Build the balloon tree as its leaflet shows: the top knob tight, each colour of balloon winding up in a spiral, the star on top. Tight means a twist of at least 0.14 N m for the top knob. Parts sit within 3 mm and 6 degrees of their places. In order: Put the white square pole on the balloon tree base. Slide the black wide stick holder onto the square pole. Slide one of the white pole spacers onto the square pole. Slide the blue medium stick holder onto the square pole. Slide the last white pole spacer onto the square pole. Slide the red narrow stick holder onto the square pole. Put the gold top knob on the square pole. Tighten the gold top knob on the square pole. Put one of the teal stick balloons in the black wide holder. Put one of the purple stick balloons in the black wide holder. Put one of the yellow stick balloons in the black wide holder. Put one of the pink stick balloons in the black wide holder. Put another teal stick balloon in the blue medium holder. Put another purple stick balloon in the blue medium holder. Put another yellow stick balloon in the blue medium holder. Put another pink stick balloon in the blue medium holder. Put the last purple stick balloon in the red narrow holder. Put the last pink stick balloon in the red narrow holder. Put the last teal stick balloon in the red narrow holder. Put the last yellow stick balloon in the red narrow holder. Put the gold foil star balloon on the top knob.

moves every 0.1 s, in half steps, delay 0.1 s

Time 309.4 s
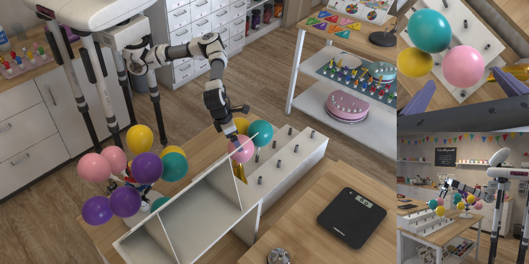C544 R527734479535593509523501403110e506681564

R507520500
R515540503500498500500
R518548505
R517542504
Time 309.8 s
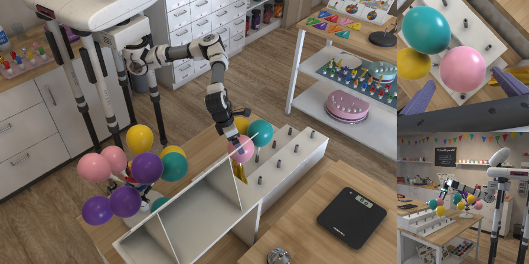C544 R529739479535593509523501403110e507683564

R515538503
R512536503
R512534503
R512532503
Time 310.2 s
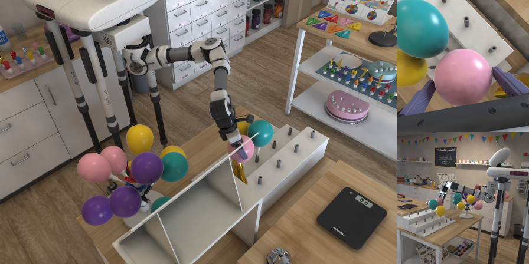C544 R532747480535593509524501403110e508687564

R512528503
R508524503
R504514501
hold
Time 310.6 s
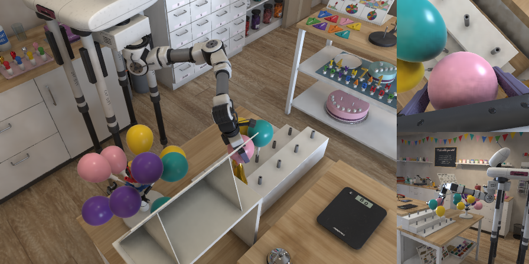C544 R534753481535593509524501403110e509690565

hold
R499500502500500500494
hold
R500498500
hold
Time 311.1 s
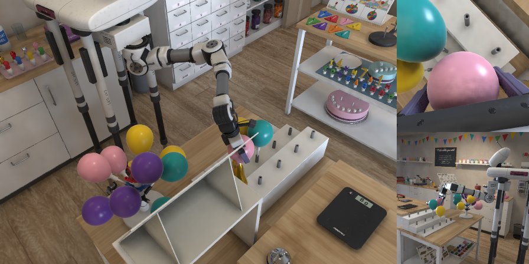C544 R534753481535593509523501403110e509690565

R500500500500500500494
hold
R500496500
R501474498
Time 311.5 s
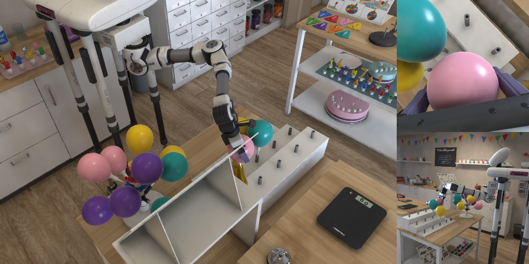C544 R534753481535593509524501403105e509690565

R501448498
R501434498
R503438499
R503462499
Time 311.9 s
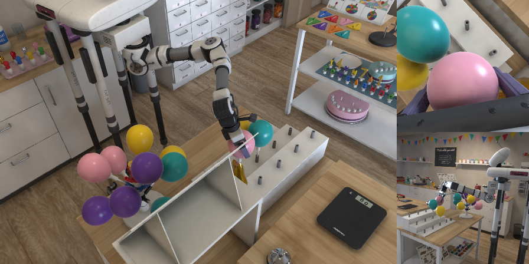C544 R534744481535593509523501403105e508686565

R500486500
hold
hold
hold
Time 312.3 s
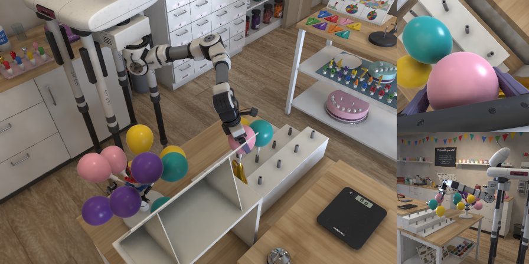C544 R534739480535593509524501403105e507684565

hold
R472480506497512505500
R442456512494524508500
R420438509493532510500
R410436502494536513500
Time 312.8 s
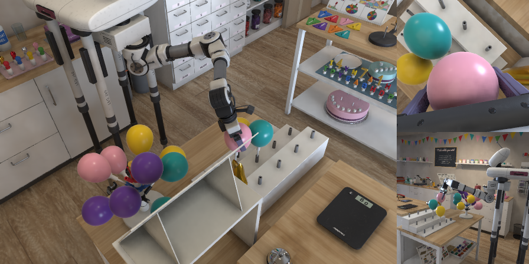C544 R529735481533594504515499401105e508681569

R404438496494538516500
R404438496494538516500
R404434496493536514500
R403432498493536514500
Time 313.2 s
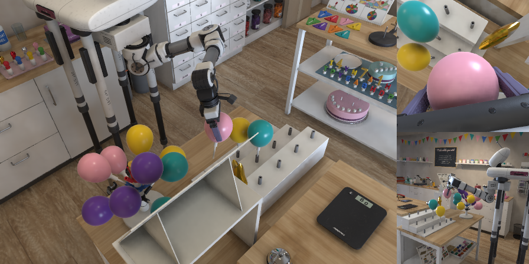C544 R509722481523597492489495401105e507677574

R404432496493538514500
R405434492494538513500
R406438486495538511500
R409442478496538509500
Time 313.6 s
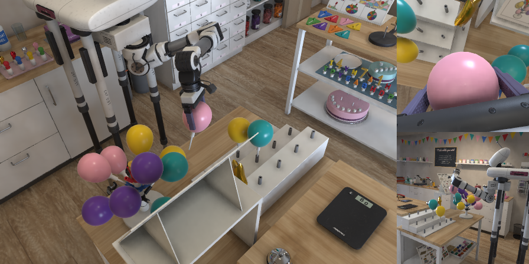C544 R489707480511598482464487408105e506674574

R411448467494538508500
R414452460495538504500
R415458451494540501500
R416460442495540497500
